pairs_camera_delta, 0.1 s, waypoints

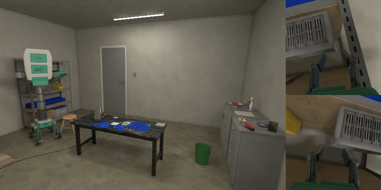R -2227 -284 3758, -82 43 37, -33 17 -93, 52. L -2355 -217 3397, -83 43 37, -33 17 -93, 44. Base. Camera 1512, 1 -98 -19

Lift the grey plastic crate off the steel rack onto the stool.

R: position x=-28 y=-1 z=+10 | L: position x=-28 y=-1 z=+13 | base forward=+0 left=-1 turn_left=+0.0
